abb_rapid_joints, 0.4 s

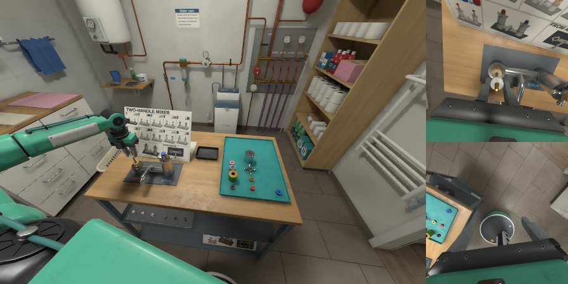R joints 100 83 -82 123 -79 105 -104, 420 -421 1142, 0 0 -100, -57 -82 0, 110. L joints 54 88 -63 100 87 -82 27, 467 595 962, 0 0 -100, 27 -96 0, 29. Torso joints 678. Base. Camera 133 30 1478, 71 26 -65, 35 -94 0
T_ROB_R: MoveAbsJ [100.2,82.9,-81.5,123.1,-78.6,104.5,-103.5], vmax, fine, tool0;
T_ROB_R: g_MoveTo 110.0;
T_ROB_L: MoveAbsJ [54.4,87.8,-63.0,99.6,87.3,-81.7,27.3], vmax, fine, tool0;
T_ROB_L: g_MoveTo 28.6;
Set_torso [677.7];
Set_base [0.0,0.0,0.0];

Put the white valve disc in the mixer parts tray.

T_ROB_L: MoveAbsJ [55.7,88.2,-61.4,100.0,88.1,-84.6,27.2], vmax, fine, tool0;
T_ROB_L: g_MoveTo 22.7;
Set_base [-0.1,0.0,0.0];
